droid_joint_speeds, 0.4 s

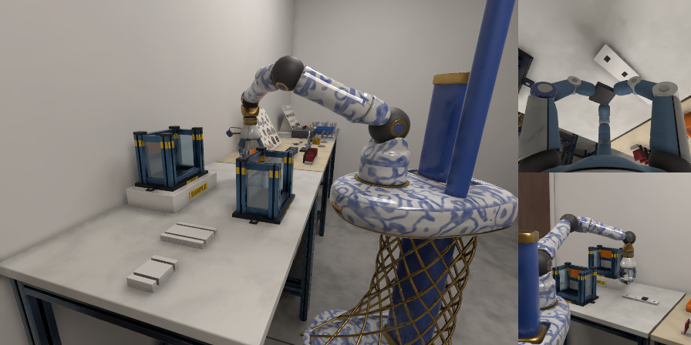R joints 8 62 -70 87 60 73 24, 415 -390 94, 1 -1 -100, -33 -94 1, 31, tips 0 -23 132, 20 11 132, -21 12 133. Torso joints 593. Base. Camera 603 699 355, -20 -94 -28, -98 20 1

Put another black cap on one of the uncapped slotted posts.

[-0.61, -0.44, -0.25, 0.46, -0.32, 0.00, -0.44, 0.89, 0.000, 0.000, 0.000, 0.000, 0.000, 0.000, 0.000, 0.000, 0.000, 0.002, 0.000, 0.000, 0.000]
